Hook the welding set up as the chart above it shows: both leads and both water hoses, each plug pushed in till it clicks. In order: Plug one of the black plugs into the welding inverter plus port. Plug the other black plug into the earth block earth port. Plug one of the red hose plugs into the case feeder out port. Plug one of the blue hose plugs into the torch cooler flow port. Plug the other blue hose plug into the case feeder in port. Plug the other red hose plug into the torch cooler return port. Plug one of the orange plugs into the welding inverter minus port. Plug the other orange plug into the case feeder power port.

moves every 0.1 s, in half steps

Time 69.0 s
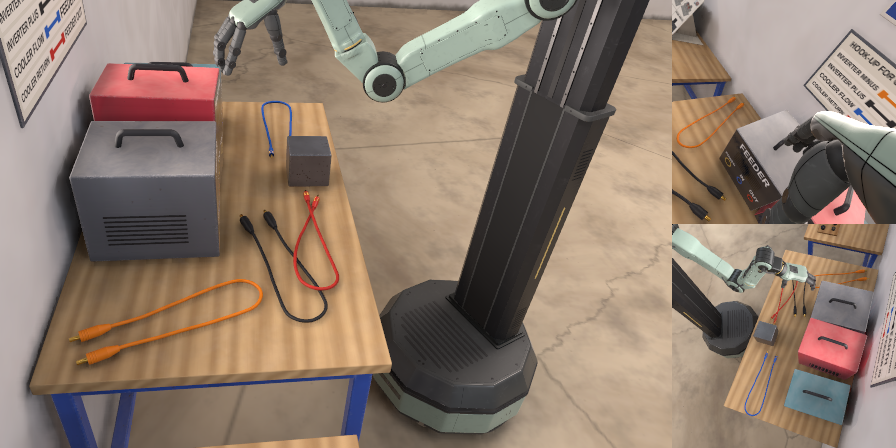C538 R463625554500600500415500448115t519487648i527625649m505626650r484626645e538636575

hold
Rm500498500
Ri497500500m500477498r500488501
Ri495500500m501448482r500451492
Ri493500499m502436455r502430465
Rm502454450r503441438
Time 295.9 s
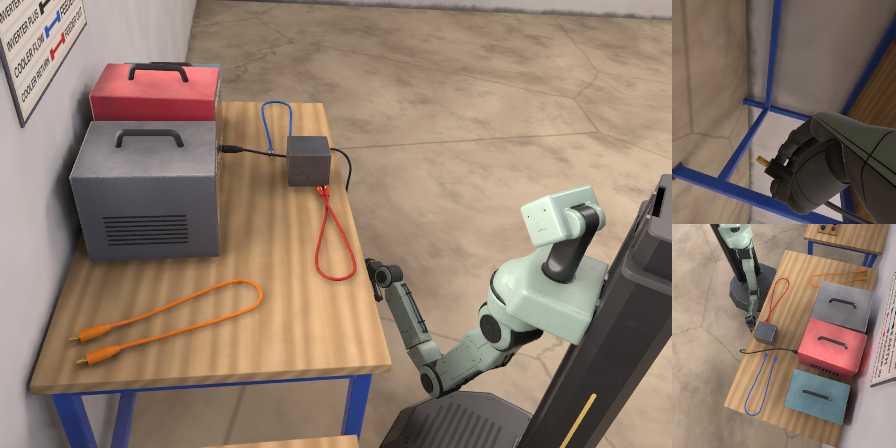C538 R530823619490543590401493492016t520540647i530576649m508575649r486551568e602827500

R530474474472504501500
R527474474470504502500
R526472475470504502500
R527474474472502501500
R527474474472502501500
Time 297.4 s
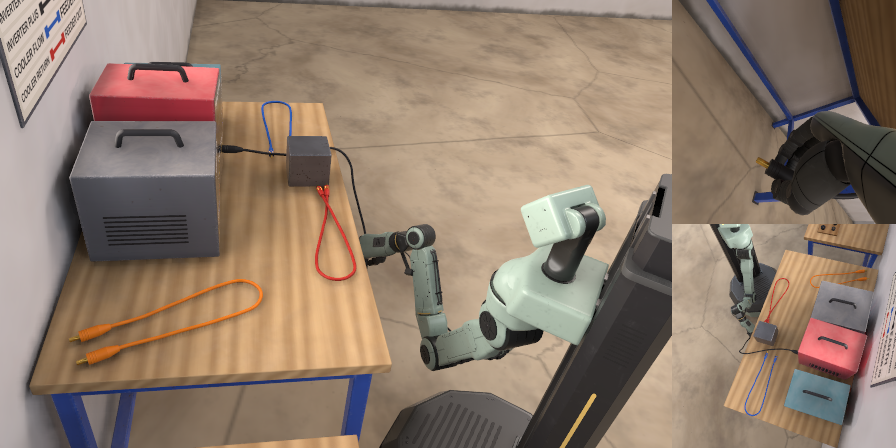C538 R549808599494589546401490506016t519541647i530576649m508576649r486551568e602820518

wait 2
R500498500
R500492500e500492500
R500484500e500484500
R500478500e500478500
R500474500e500472500
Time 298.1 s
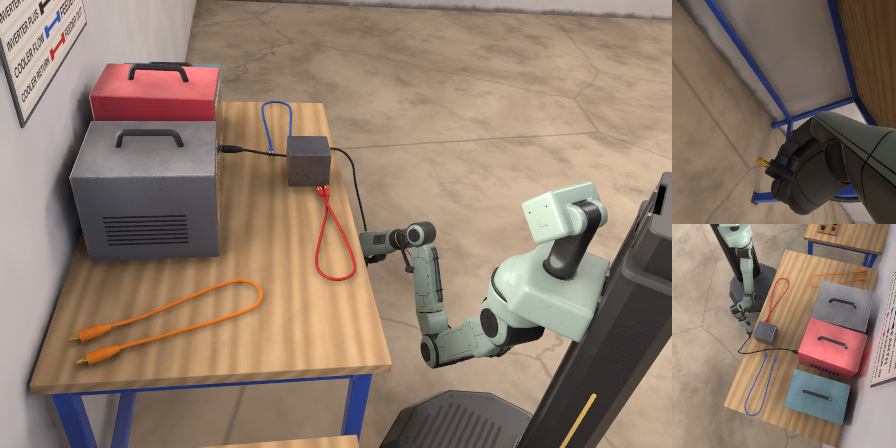C538 R549805599494589546401490506016t519541647i530576649m508576649r486551568e602816518

R500468500e500466500
R500462500e500462500
R500456500e500458503
R500450500e497456505
R500450500e497456505
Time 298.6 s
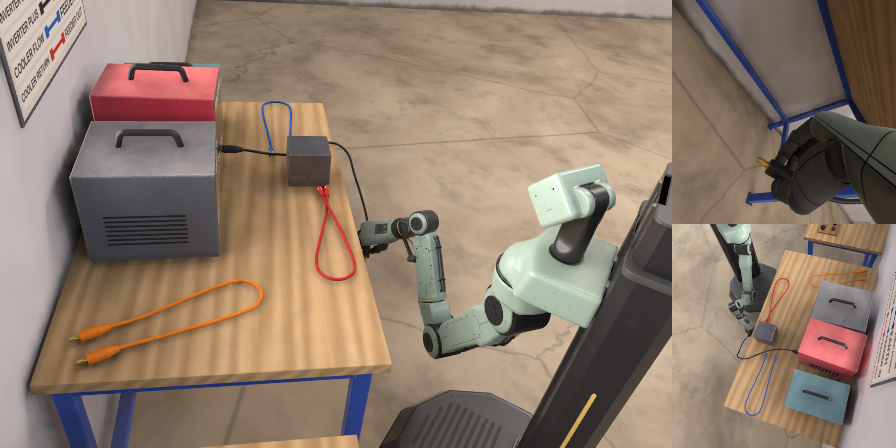C538 R549795599494589546401490506016t519541647i530576649m508576649r486551568e602806519

R500458500t503520493m499489495e498458501
R500458500e500460500
R500460500e500460500
R500460500e500460500
R500460500e500460500
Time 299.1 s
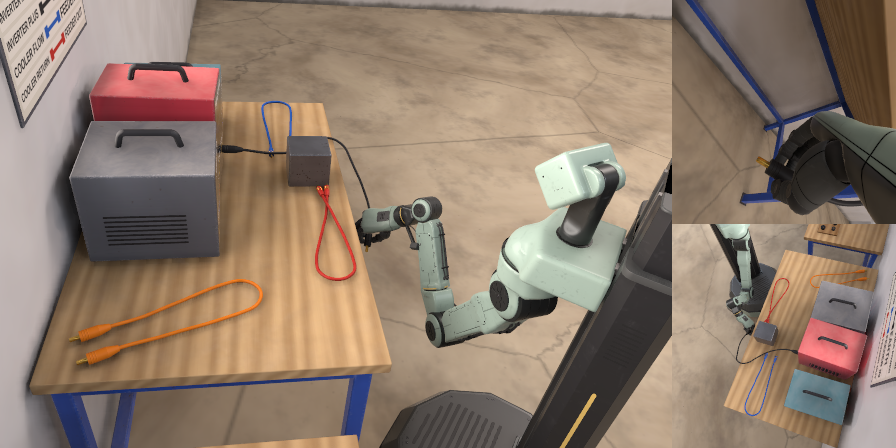C538 R549782599494589546401490506016t519541647i530576649m508575649r486551568e602794519

R500460500e500460500
R500460500e500460500
R500460500e500460500
R500458500e500460500
R500460500e500460500
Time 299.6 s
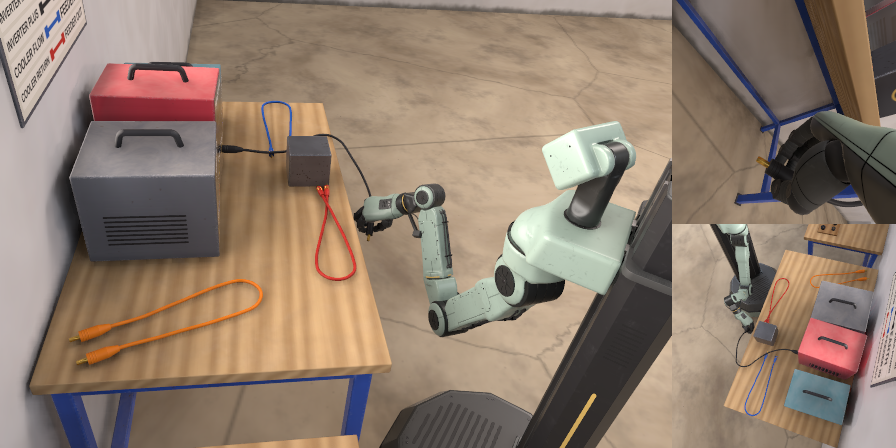C538 R549771599494589546401490506016t519540647i530576649m508575649r486551568e602783519

R500462500e499462498
R500462500e500462500
R500460500e500462500
R502460499e500462500
R502462499e500462500
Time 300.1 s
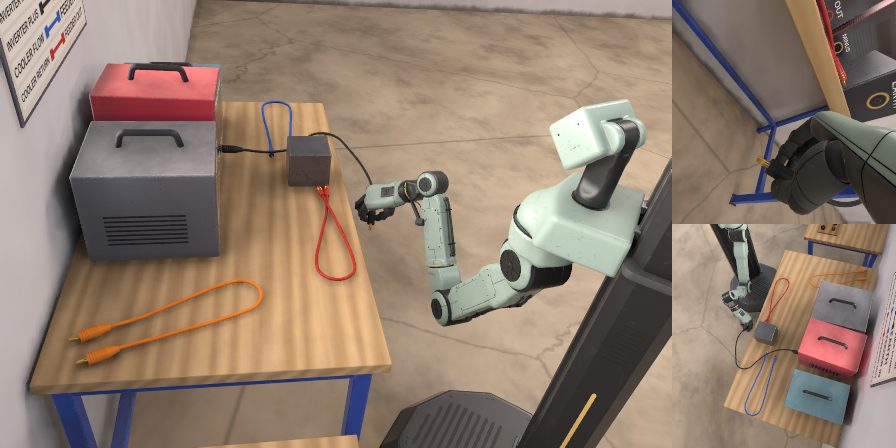C538 R549760599494589546401490506016t519540647i530576649m508575649r486551568e602772519

R500462500e500462500
R500462500e500462500
R500462500e500462500
R500462500e500462500
R500460500e500462500
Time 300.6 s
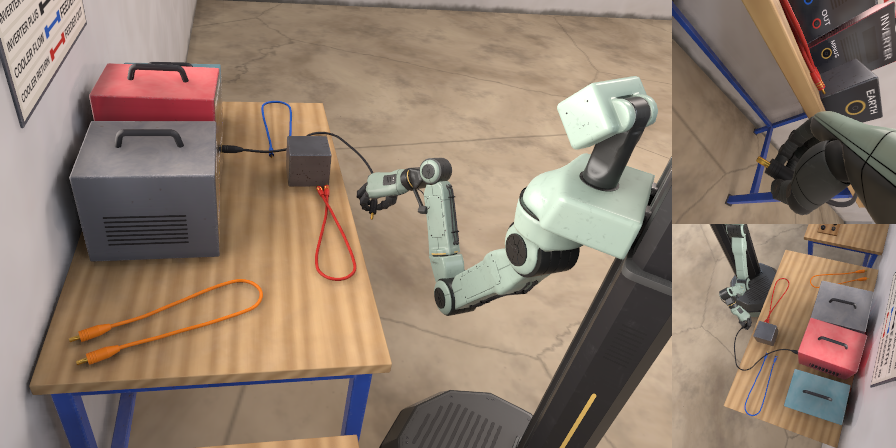C538 R549750599494589546401490506016t519540647i530576649m508575649r486551568e602761519

R500462500e499462498
R500460500e500460500
R500460500e499460498
R500458500e500460500
R500458500e498460501
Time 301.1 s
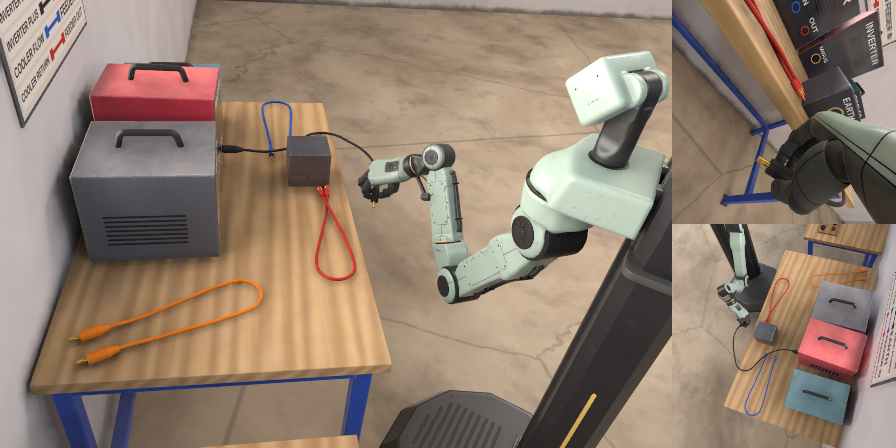C538 R549738599494589546401490506016t519540647i530576649m508575649r486551568e602750519

R500462500e499462498
R500462500e500462497
R500458500e500460500
R500458500e500460500
R502460499e499460498
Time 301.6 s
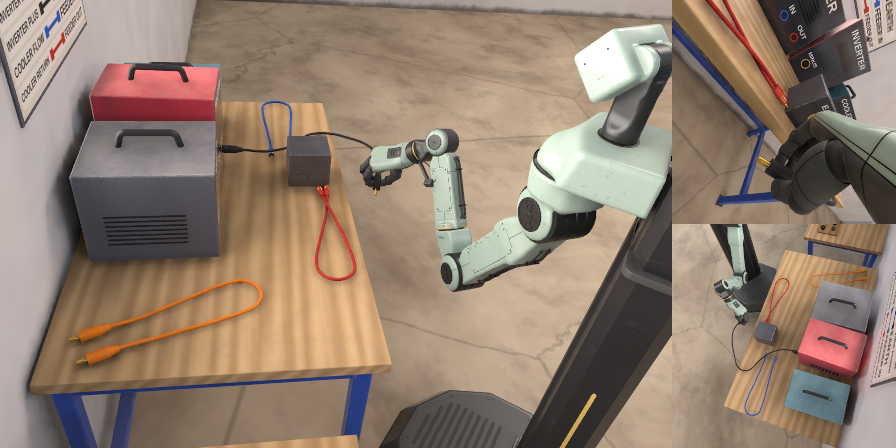C538 R549727599494589546401490506016t519540647i530576649m508575649r486551568e602739519

R500460500e499460498
R500458500e500460500
R499460498e499460498
R500460500e499460498
R500460500e499460498
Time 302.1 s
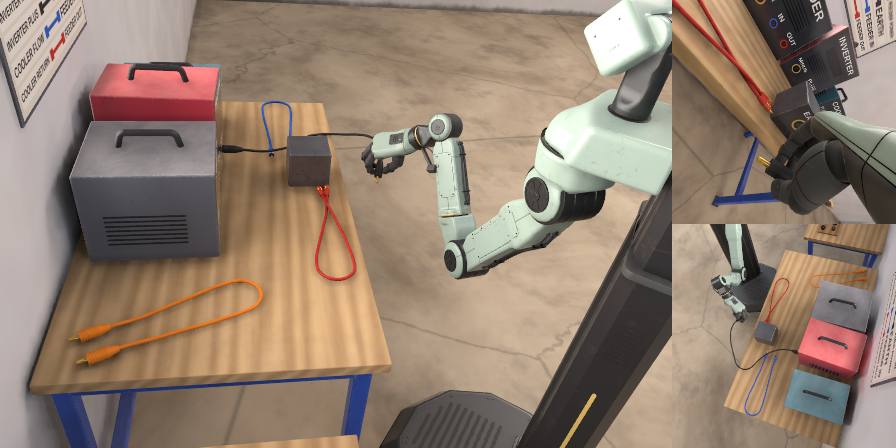C538 R549716599494589546401490506016t519540647i530576649m508575649r486551568e602728519

R500464500e502462496
R502472499e502466493
R502480499e500476494
R500486500
R500492500e500492500
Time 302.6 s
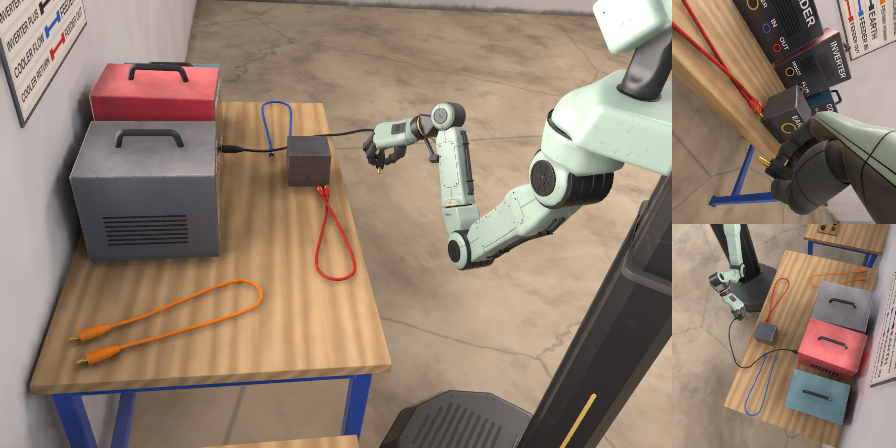C538 R549709599494589546401490506016t519540647i530576649m508575649r486551568e602720518

hold
hold
hold
hold
R496498501498506501500
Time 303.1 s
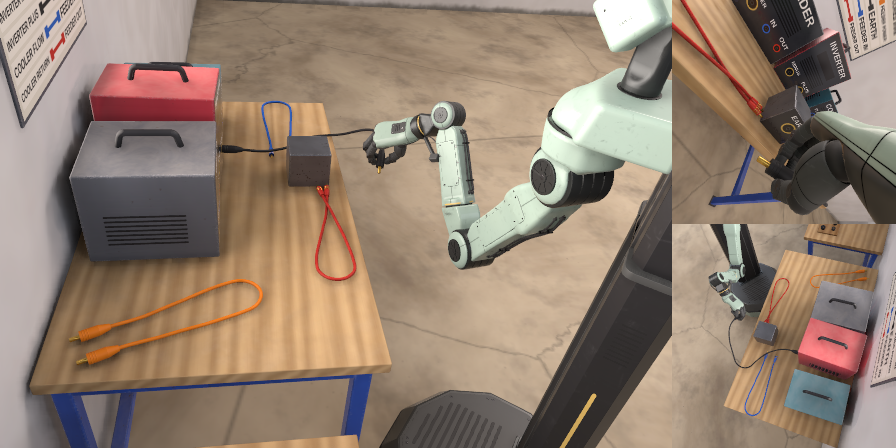C538 R549709599494589546401490507016t519540647i530576649m508575649r486551568e602720518

R494500502495514504500
R491502505494520505500
R487502506490522506500
R487502506488524508500
R488502508491526508500
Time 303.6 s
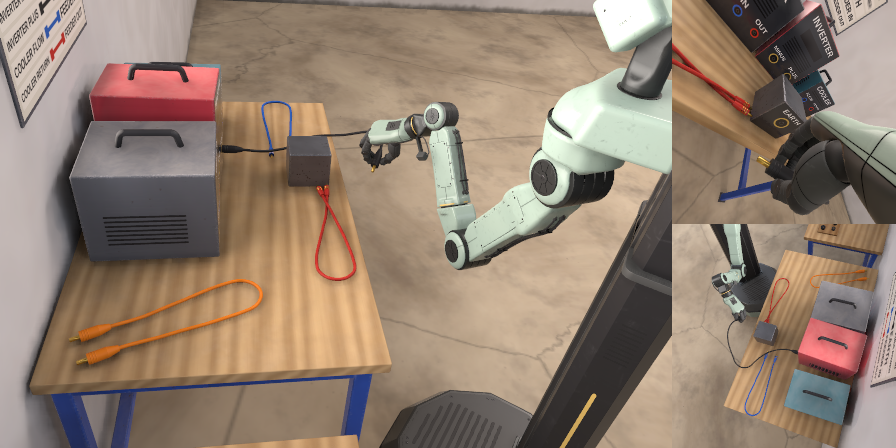C538 R546710601497592538405486528016t519540647i530576649m508575649r486551568e600719517

R487502506491526508500
R487502506490526506500
R487502506490526506500
R487504506491526508500
R488504508491526508500
